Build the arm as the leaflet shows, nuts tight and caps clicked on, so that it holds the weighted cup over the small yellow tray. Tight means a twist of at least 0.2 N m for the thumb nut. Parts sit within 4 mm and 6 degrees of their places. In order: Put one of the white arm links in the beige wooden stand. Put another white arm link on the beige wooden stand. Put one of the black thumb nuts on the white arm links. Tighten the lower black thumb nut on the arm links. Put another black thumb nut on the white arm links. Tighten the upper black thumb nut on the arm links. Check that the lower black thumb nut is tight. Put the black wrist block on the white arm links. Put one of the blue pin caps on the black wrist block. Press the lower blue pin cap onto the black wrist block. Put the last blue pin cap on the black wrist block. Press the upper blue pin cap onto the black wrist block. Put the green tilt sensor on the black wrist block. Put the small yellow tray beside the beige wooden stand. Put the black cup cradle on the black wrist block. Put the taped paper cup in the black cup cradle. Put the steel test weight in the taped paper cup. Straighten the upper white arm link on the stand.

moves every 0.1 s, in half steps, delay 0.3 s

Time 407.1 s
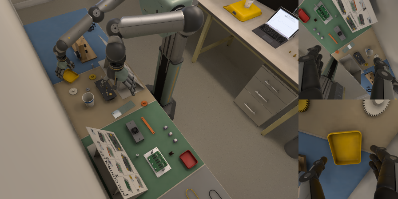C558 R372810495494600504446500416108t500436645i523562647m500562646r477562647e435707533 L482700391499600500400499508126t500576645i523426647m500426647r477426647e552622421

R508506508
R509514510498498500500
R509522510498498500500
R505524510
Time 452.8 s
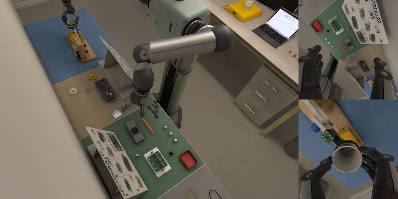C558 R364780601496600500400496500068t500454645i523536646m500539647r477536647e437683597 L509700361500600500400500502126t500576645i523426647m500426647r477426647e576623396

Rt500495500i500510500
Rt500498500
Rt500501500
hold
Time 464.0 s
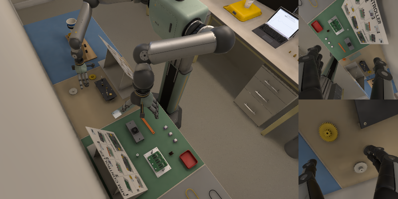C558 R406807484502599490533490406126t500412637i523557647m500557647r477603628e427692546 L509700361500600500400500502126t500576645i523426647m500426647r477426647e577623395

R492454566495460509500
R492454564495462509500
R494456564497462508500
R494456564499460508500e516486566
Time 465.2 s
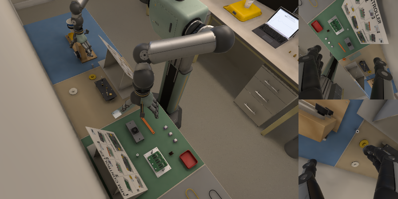C558 R399779523496598482594497466126t500412637i523557647m500557647r477604628e435676594 L509700361500600500400500502126t500576645i523426647m500426647r477426647e576623395

R482472550509462507500
R480474550509462507500
R478476548509462507500
R476478548509462507500
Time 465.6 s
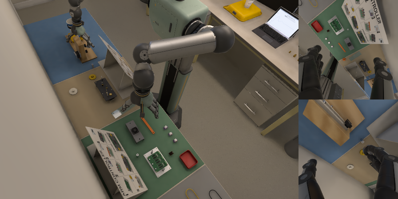C558 R395772535495599485600504495126t500412637i523557647m500557647r477604628e439674601 L509700361500600500400500502126t500576645i523426647m500426647r477426647e576623396

R474480547509462505500
R472482547511462505500
R471484545511462507500
R468484547511460507500
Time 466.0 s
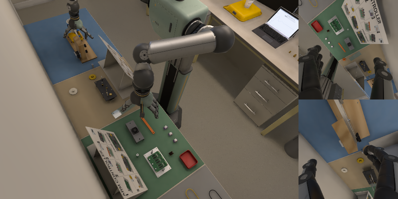C558 R390768546494599490597509524126t500412637i523557647m500557647r477604628e442674605 L509700361500600500400500502126t500576645i523426647m500426647r477426647e576623396

R468486551511460505500e497486494
R468486551509462505500
R468486553509460505500
R469488555509460505500
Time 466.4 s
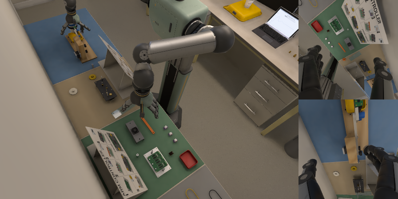C558 R382765556491600495585510552126t500412637i523557647m500557647r477604628e442673606 L509700361500600500400500502126t500576645i523426647m500426647r477426647e576623396

R467488555507462507500
R467490559507460507500
R469490561507460505500
R469490561507460507500
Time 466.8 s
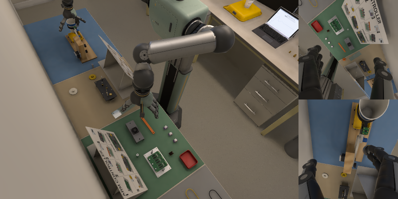C558 R374763568489599499565508576126t500412637i523557647m500557647r477604628e443672606 L509700361500600500400500502126t500576645i523426647m500426647r477426647e576623395

R469498561505462507500
R473506559505464507500
R485518539504476504500e498516502
R498524514502490502500
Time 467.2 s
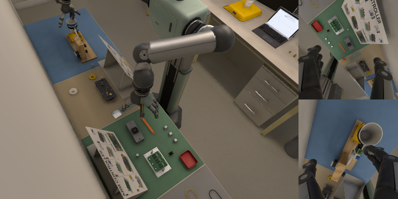C558 R367761581485599499539507592126t500412637i523556647m500557647r477604628e444673608 L509700361500600500400500502126t500576645i523426647m500426647r477426647e576623395

R506516501
hold
R504496498
hold
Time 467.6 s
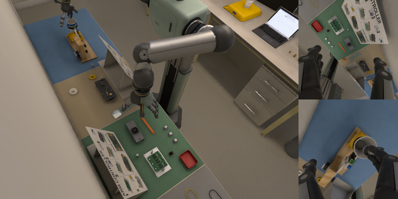C558 R363766588483599498525506597126t500412637i523556647m500557647r477604628e445675609 L509700361500600500400500502126t500576645i523426647m500426647r477426647e576623395

hold
hold
R504496498
hold
hold
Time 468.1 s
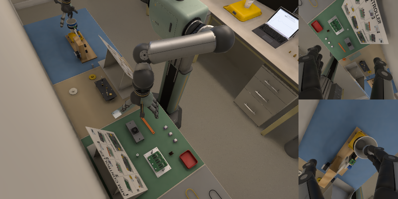C558 R363766588483598499526506596126t500412637i523556647m500557647r477604628e445675609 L509700361500600500400500502126t500576645i523426647m500426647r477426647e576623395

hold
R504508498
R506520497
R506530497
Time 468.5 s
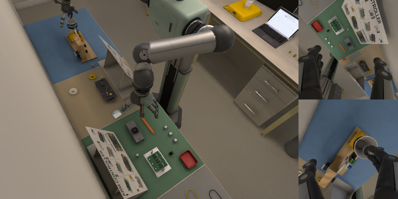C558 R363766587483598499526506596126t500412637i523556647m500557647r477604628e445675609 L509700361500600500400500502126t500576645i523426647m500426647r477426647e576623395

R504534496
R504536498
R504538498500498500500
R502534498
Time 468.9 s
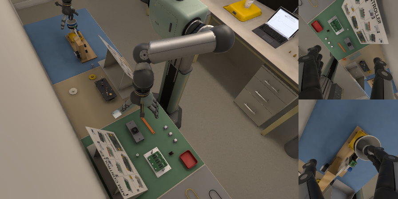C558 R364771587483599499526506596126t500412637i523556647m500557647r477604628e444676608 L509700361500600500400500502126t500576645i523426647m500426647r477426647e576623395

R502530498500500500500
R504522500
R504516500
hold
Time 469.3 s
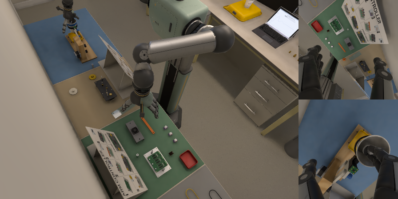C558 R364779586483599498525506597126t500412637i523556647m500557647r477604628e442678606 L509700361500600500400500502126t500576645i523426647m500426647r477426647e576623395

hold
hold
hold
R504504500
